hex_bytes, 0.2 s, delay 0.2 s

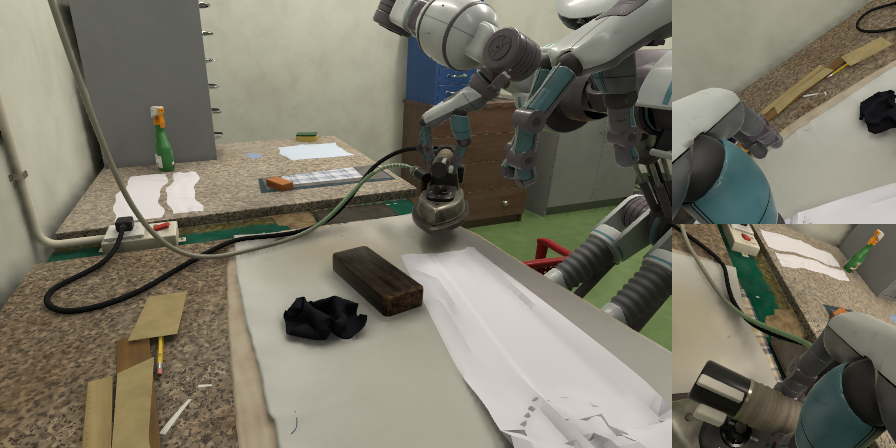R 222 242 931, 1 100 1, -90 0 44, 13, tips 19 33 153, 33 66 155, 6 67 154. L 250 113 456, 0 100 0, 96 0 29, 119, tips 21 13 152, 30 -130 154, 6 -130 154. Camera 402, -1 37 93, 100 2 0

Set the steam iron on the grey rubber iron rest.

7AB8A87FF8007FA8ABFFF800800800800800800800800800800800800800800800000800800800800800800800800800
